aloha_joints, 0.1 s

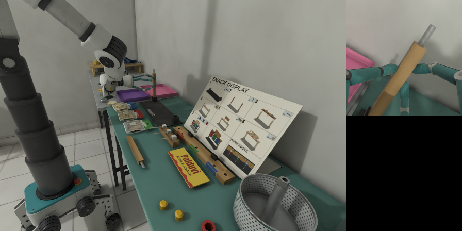R joints 50 12 -116 71 -27 -93 -141, 663 -39 154, 96 -27 -9, -27 -96 2, 25, tips 0 -18 200, 16 11 200, -16 10 200. Torso joints 498. Base. Camera 29 -911 441, 62 65 -45, 74 -67 4
[0.872, 0.214, -2.023, 1.246, -0.475, -1.617, -2.466, 0.14, 0.000, -0.018, 0.200, 0.016, 0.011, 0.200, -0.016, 0.010, 0.200, 0.498, 0.000, 0.000, 0.000]

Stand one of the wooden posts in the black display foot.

[0.863, 0.207, -2.027, 1.219, -0.477, -1.605, -2.452, 0.06, 0.000, -0.010, 0.197, 0.014, 0.006, 0.198, -0.014, 0.005, 0.199, 0.498, 0.000, 0.000, 0.000]
